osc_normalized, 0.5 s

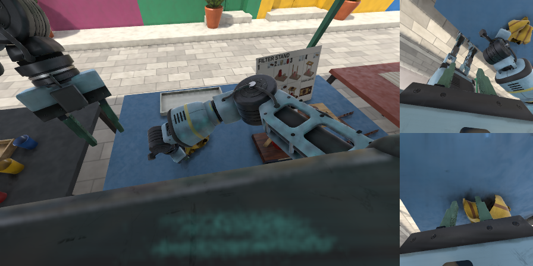R 402 20 28, 14 -30 -94, 89 45 -1, 40. L 328 173 346, -30 -16 -94, 50 -87 -1, 50. Base. Camera 126 -11 596, 56 -9 -83, -16 -99 0

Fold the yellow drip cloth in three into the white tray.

[0.003, 0.001, -0.038, 0.000, 0.000, 0.000, 0.99, 0.000, 0.000, 0.000, 0.000, 0.000, 0.000, 0.10, 0.000, 0.000, 0.000]
